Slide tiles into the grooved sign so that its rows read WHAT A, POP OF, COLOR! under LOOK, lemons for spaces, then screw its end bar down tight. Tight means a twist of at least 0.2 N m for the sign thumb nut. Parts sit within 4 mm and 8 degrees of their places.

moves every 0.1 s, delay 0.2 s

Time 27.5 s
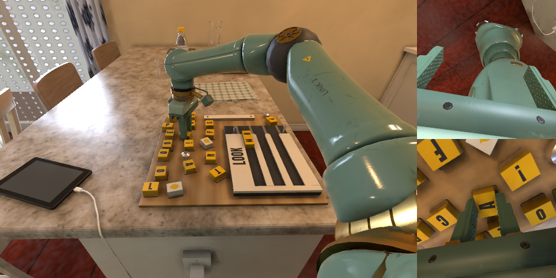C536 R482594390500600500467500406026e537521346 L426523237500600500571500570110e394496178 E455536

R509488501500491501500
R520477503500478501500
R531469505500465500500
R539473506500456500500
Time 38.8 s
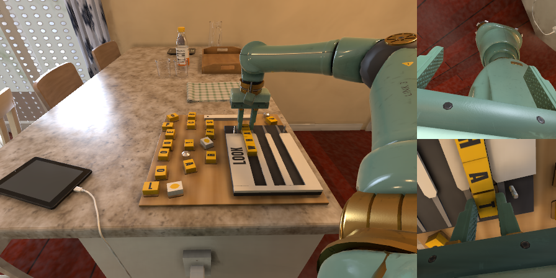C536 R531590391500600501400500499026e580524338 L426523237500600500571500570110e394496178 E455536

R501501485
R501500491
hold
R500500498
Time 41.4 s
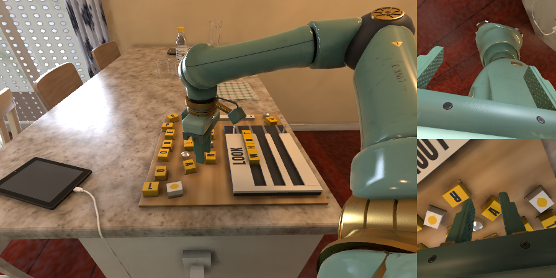C536 R494584348501600500473500404034e566515341 L426523237500600500571500570110e394496178 E455536

R475509474500474501500
R487506486499487501500
R494503494499494501500
hold
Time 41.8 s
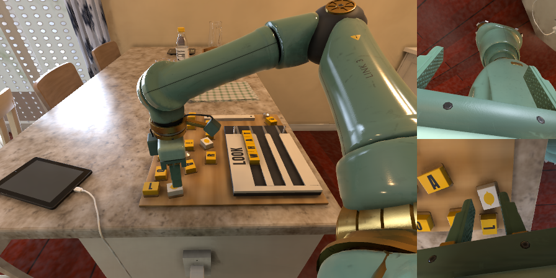C536 R480587334501600500521500402034e550512343 L426523237500600500571500570110e394496178 E455536

hold
hold
R501502501
R501505502
R500510502
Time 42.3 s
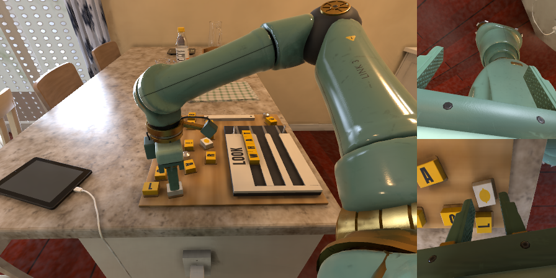C536 R479588333500600500524500403034e548513344 L426523237500600500571500570110e394496178 E455536

R500514501
R500512500
R500507500500501501500
hold
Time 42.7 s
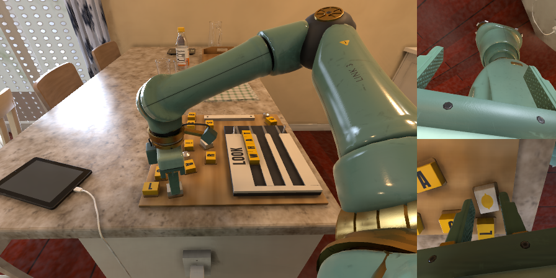C536 R479593334500600500524499403034e547515344 L426523237500600500571500570110e394496178 E455536

R501500499500500500466
hold
hold
hold
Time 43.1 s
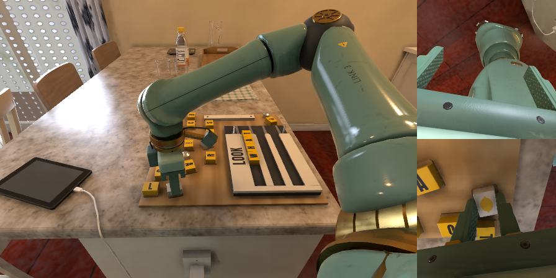C536 R479594334500600500523500403026e547515345 L426523237500600500571500570110e394496178 E455536

R501499500
R502495503500502500500
R506488507500506500500e511499499
R516477518500515500500
R525469531500525500500
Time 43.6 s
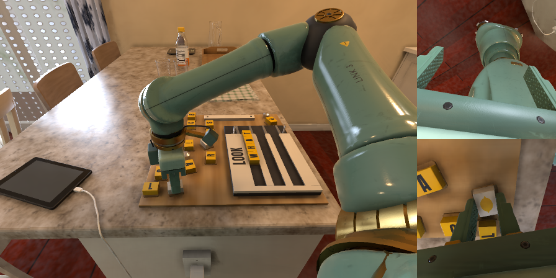C536 R480591335500600499519500402026e550515344 L426523237500600500571500570110e394496178 E455536

R533474541500533500500
R539484548500539499500e535505493
R541493551500542499500e532510494
R542498553500543499500e526509494
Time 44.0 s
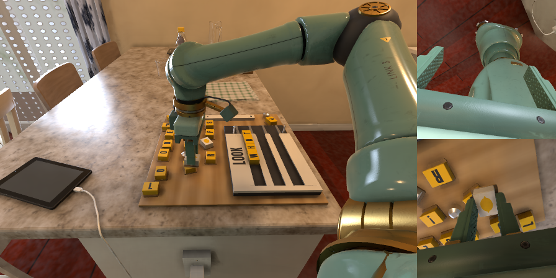C536 R494581352499600499472499404026e565514341 L426523237500600500571500570110e394496178 E455536

R542500553500542499500e520509495
R542500552500542498500e514509497
R542500552501543498500
R540501550501541499500
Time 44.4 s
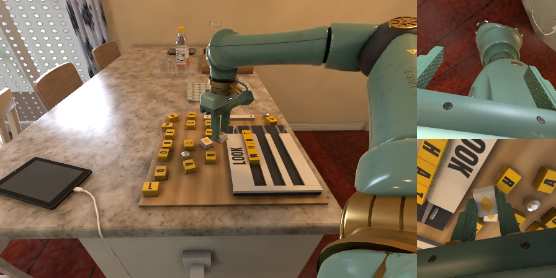C536 R512580375499600499420499440026e575519339 L426523237500600500571500570110e394496178 E455536

R536501545501536499500
R530503538501530499500
R519509525501520499500
R510514512501510500500
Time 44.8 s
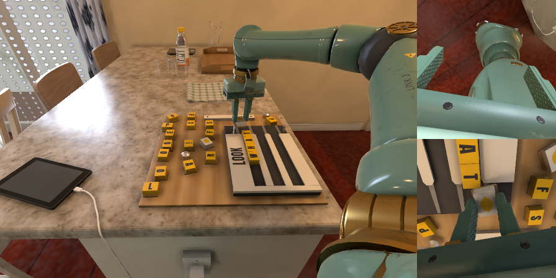C536 R528581394500600499401500490026e574519339 L426523237500600500571500570110e394496178 E455536

R505512505501504500500
R502508501
hold
hold
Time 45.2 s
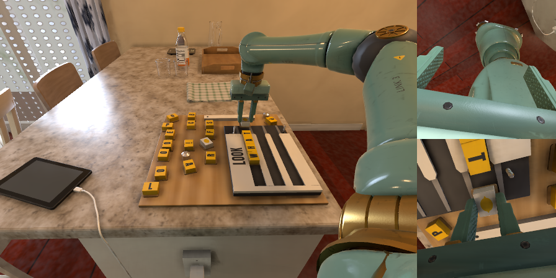C536 R531587398500600500400500499026e573521340 L426523237500600500571500570110e394496178 E455536

hold
R500501501498500500500
R500503502497500500500
R500506503496500500500
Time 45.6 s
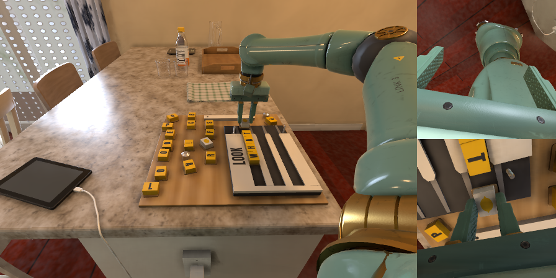C536 R531587398500600499400500499026e573521340 L426523237500600500571500570110e394496178 E455536

R500508504495500500500
R499507502
R499504500
R501502497502500500500
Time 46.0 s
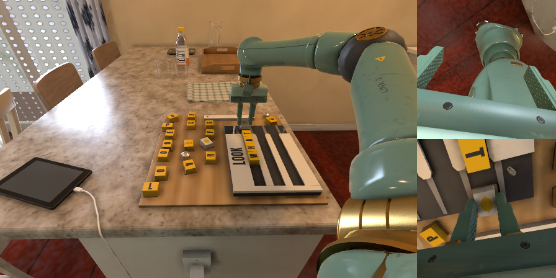C536 R531590399500600493400500499026e568521342 L426523237500600500571500570110e394496178 E455536

R501503494503500500500
R501503489504500500500
R501503484503500500500
R501503480502500500500e521507492
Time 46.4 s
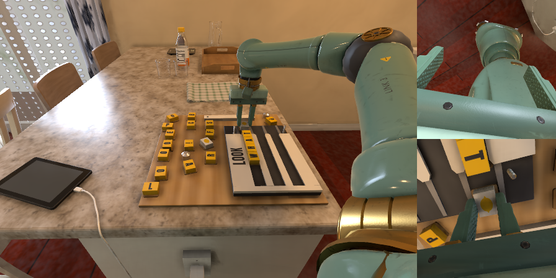C536 R531590398500600498400500499026e570521341 L426523237500600500571500570110e394496178 E455536

R500503477e521510492
R501502477
R501501479
R501501485
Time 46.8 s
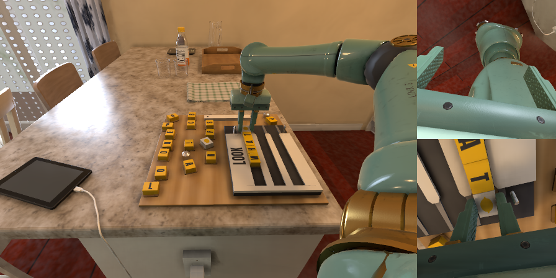C536 R531590388500600501400500499026e581524337 L426523237500600500571500570110e394496178 E455536

R501500490
hold
hold
hold
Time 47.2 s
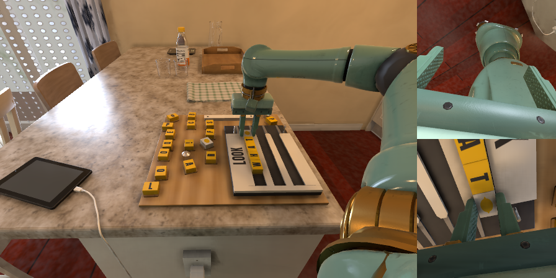C536 R531591384500600501400500499026e584526336 L426523237500600500571500570110e394496178 E455536

hold
R501500499499500500514
R501500499499500500508
R500500500
hold
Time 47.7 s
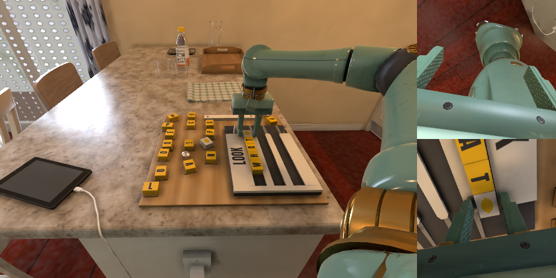C536 R531591384500600500400500499040e584526336 L426523237500600500571500570110e394496178 E455536

R500496500
R500491499
R497486496501499500500
R490482492500497500500
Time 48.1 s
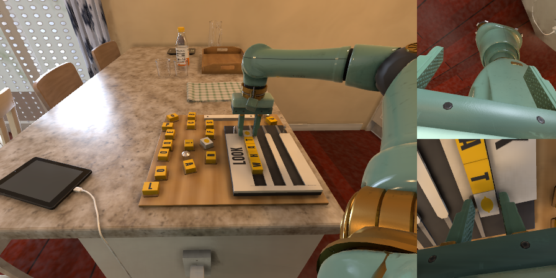C536 R531590384500600499400500499034e584526336 L426523237500600500571500570110e394496178 E455536

R476484482500495500500
R459492470500492500500e484482504
R449498462500490500500e475480507
R445500459500489500500e466477508
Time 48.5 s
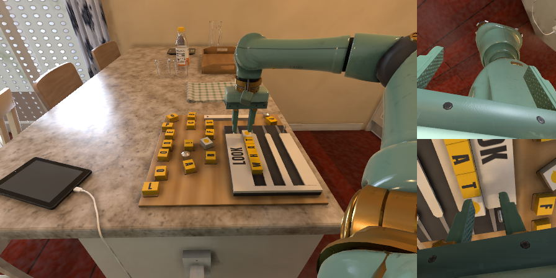C536 R523583378500600500400500493034e582522336 L426523237500600500571500570110e394496178 E455536

R445503459499489500500e460478508
R444508459499489501500e455482508
R453510465499491501500e460488506
R470508477500494501500e474496504
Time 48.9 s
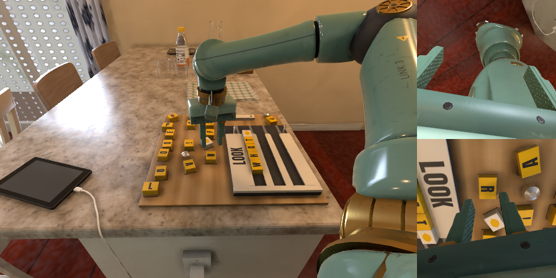C536 R496585359501600500403501475034e562510340 L426523237500600500571500570110e394496178 E455536

R485504488500497501500
R494502495
hold
hold
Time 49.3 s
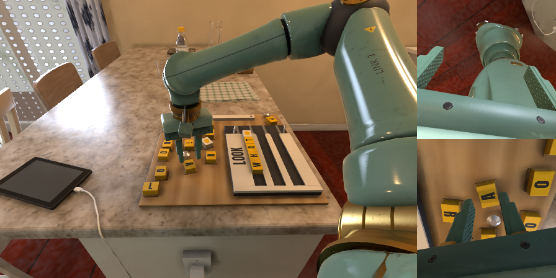C536 R487587352501600500405501470034e554509341 L426523237500600500571500570110e394496178 E455536

hold
R500501500
R500505500
R501510501
R501514501
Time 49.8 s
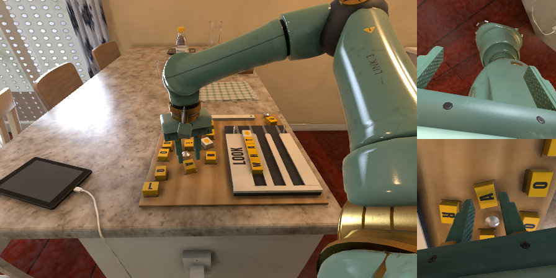C536 R487588353500600500405500470034e554509341 L426523237500600500571500570110e394496178 E455536

R501512500
R500507499500500501500
hold
R500500500500500500466
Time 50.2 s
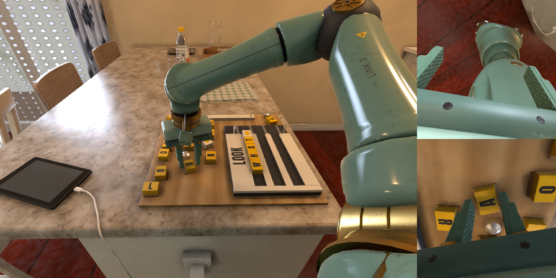C536 R487593353500600500405500470034e553511342 L426523237500600500571500570110e394496178 E455536

hold
hold
hold
R501499499
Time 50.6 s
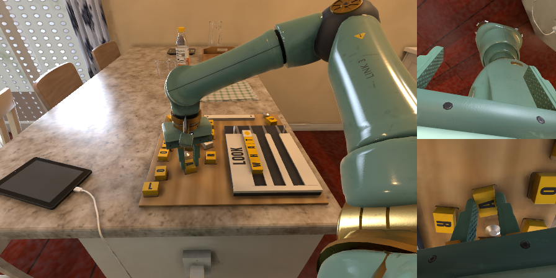C536 R487594353500600500405500469026e553511342 L426523237500600500571500570110e394496178 E455536

R502494501500498500500
R504488503500494500500
R509477508500484500500
R514469515500473501500
R521475522500461500500e524511499
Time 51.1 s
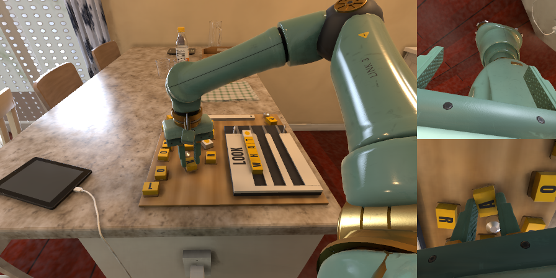C536 R488590354500600500407500462026e557510341 L426523237500600500571500570110e394496178 E455536

R526485527501452500500e524519501
R529493530501446500500e523522501
R530498531501444500500
R531500532501443500500
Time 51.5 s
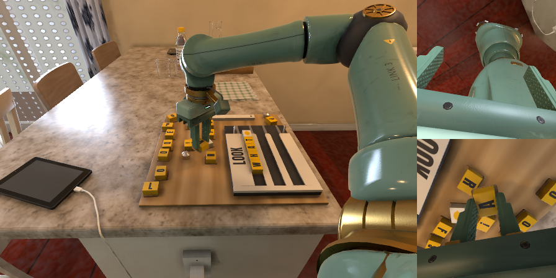C536 R498581364499600499447499415026e568517341 L426523237500600500571500570110e394496178 E455536

R530500532502443500500
R530500532502443500500
R530500531502444500500e511516499
R531500531501444500500
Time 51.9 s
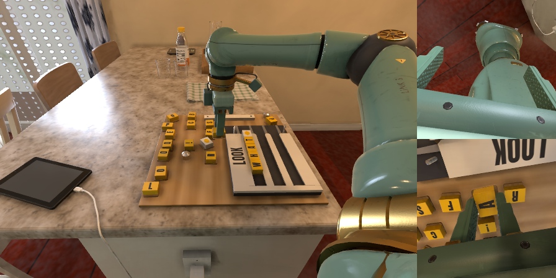C536 R509580376499600499519499402026e573523341 L426523237500600500571500570110e394496178 E455536

R530501531501445500500
R527502529501449500500
R524504524502456500500
R518509518502468500500
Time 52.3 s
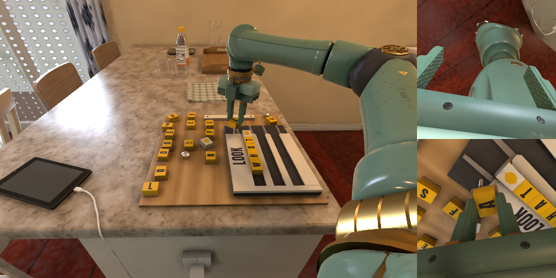C536 R522581389500600499587500450026e576528341 L426523237500600500571500570110e394496178 E455536

R511514512501479500500
R505512506500489500500e499499500 Le500500499
R502507502e500497499
R500502499e501499499
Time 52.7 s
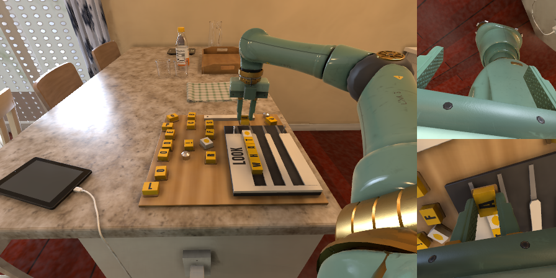C536 R530585398500600499600500500026e575530341 L426523237500600500571500570110e394496178 E455536

R500501499e500500500
hold
hold
R500501500499500500500
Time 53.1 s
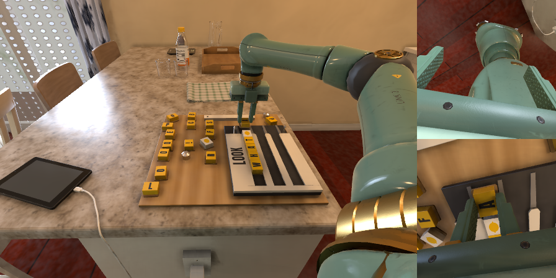C536 R530587398500600500600500501026e575530341 L426523237500600500571500570110e394496178 E455536

R500503501498500500500
R500507502496500500500
R499509503495500501500
R499508502
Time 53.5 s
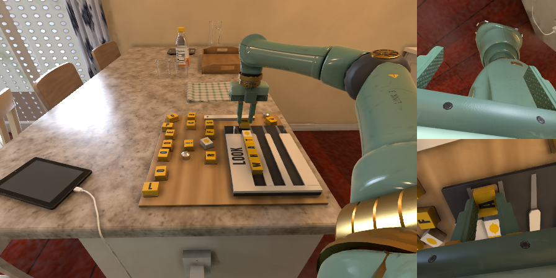C536 R530588398500600498600500501026e574530342 L426523237500600500571500570110e394496178 E455536

R500504500
R501503497502500500500e504497498 Le500500499
R501504494503500500500
R501504488503500500500
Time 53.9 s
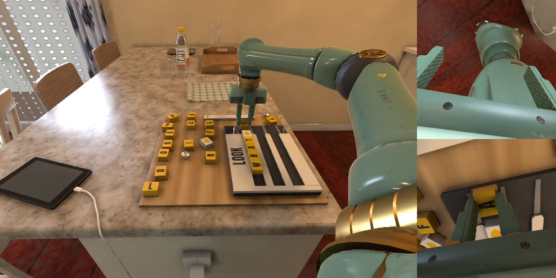C536 R530590399500600495600501501026e572529343 L426523237500600500571500570110e394496178 E455536

R501504483503501500500
R501504478
R501503475500500500500
R501502475
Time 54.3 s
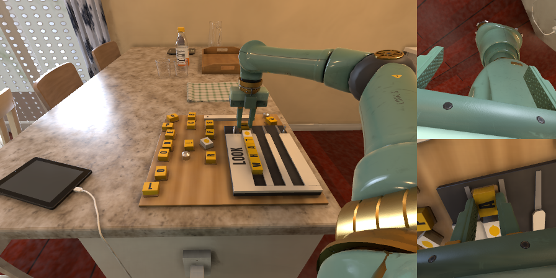C536 R530591394500600501600500501026e579531340 L426523237500600500571500570110e394496178 E455536

R501501478
R501501484
R501501490
hold
